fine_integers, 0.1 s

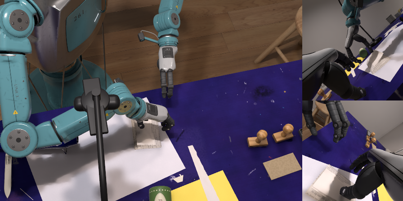R 497 -162 809, 1 -2 -100, 83 56 -1, 52, tips 15 13 124, 21 80 126, 4 81 125. L 466 -30 812, 32 -48 -82, -46 68 -58, 59, tips 15 -10 124, 21 -84 125, 4 -84 125. Camera 720 -727 2065, -19 45 -88, 87 50 7
49738,-16164,80888,14716,27528,-262,5203,1515,1327,12410,2099,7993,12561,395,8069,12521,46562,-3049,81221,-8295,27130,-8603,5948,1503,-970,12437,2090,-8407,12491,422,-8430,12472

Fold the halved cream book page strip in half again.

49745,-16169,80680,14659,27563,-274,5207,1523,1306,12410,2095,8010,12562,400,8087,12515,46585,-3024,81209,-8304,27132,-8587,5975,1511,-952,12436,2087,-8423,12492,424,-8441,12473
